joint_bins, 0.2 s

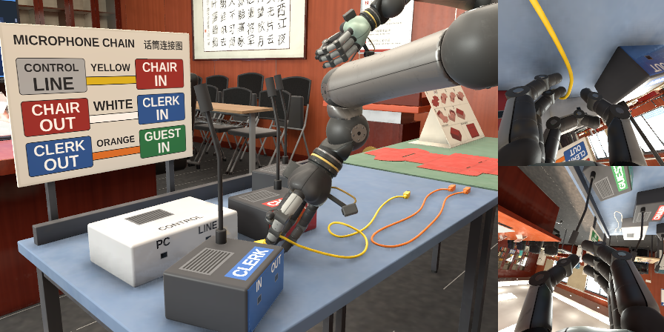R joints 115 47 -101 105 -45 -5 9, 692 -109 1157, 66 45 -60, -69 68 -25, 4, tips 0 -12 145, 23 10 147, 0 10 147, -23 10 147. L joints 74 53 -89 96 -79 -49 48, 603 422 834, 41 46 -79, -20 89 41, 21, tips 0 8 144, 23 -37 146, 0 -31 147, -23 20 112. Torso joints 705. Base. Camera 305 1112 1135, 44 -87 -22, -89 -45 0

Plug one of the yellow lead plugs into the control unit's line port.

128 128 128 128 128 128 128 9 128 128 128 128 128 128 128 128 128 128 128 128 128 128 128 128 128 128 128 0 128 116 121 128 128 128 128 137 127 128 128 128 128 128 128 128
